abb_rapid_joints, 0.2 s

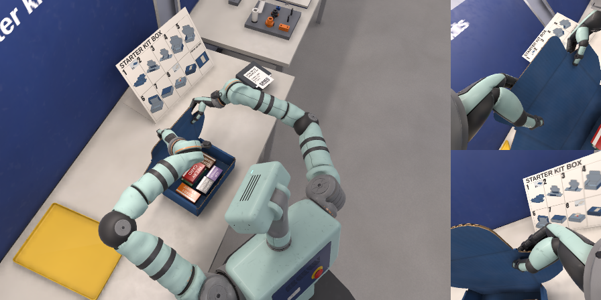R joints 76 55 -35 87 108 -67 86, 650 -103 1003, -12 85 -51, 97 -1 -24, 14, tips 12 17 105, 18 44 106, 4 43 105. L joints 136 53 -93 110 94 -89 118, 568 35 1064, 28 0 -96, -96 0 -28, 58, tips 13 -4 104, 18 -76 105, 3 -74 105. Torso joints 144. Base. Camera -58 319 2137, 39 -33 -86, -64 -77 0
T_ROB_R: MoveAbsJ [76.0,55.3,-34.7,87.3,107.6,-67.0,85.8], vmax, fine, tool0;
T_ROB_R: g_MoveTo 13.9;
T_ROB_R: Set_thumb [12.2,16.9,104.8];
T_ROB_R: Set_index [17.6,44.0,105.9];
T_ROB_R: Set_middle [3.6,42.8,105.0];
T_ROB_L: MoveAbsJ [135.9,53.3,-92.7,109.7,94.2,-89.3,118.1], vmax, fine, tool0;
T_ROB_L: g_MoveTo 58.1;
T_ROB_L: Set_thumb [12.5,-4.0,104.3];
T_ROB_L: Set_index [18.0,-75.7,105.5];
T_ROB_L: Set_middle [3.1,-73.8,105.1];
Set_torso [143.9];
Set_base [0.0,0.0,0.0];

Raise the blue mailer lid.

T_ROB_R: MoveAbsJ [76.1,55.2,-34.7,86.9,107.6,-67.0,85.7], vmax, fine, tool0;
T_ROB_R: g_MoveTo 1.1;
T_ROB_R: Set_thumb [13.2,29.9,102.8];
T_ROB_R: Set_index [17.6,41.0,103.9];
T_ROB_R: Set_middle [3.6,40.8,104.0];
T_ROB_L: MoveAbsJ [135.3,53.0,-93.6,112.2,93.1,-89.7,121.1], vmax, fine, tool0;
T_ROB_L: g_MoveTo 56.1;
T_ROB_L: Set_thumb [12.6,-4.1,104.3];
T_ROB_L: Set_index [17.5,-71.2,105.5];
T_ROB_L: Set_middle [3.1,-73.3,105.1];
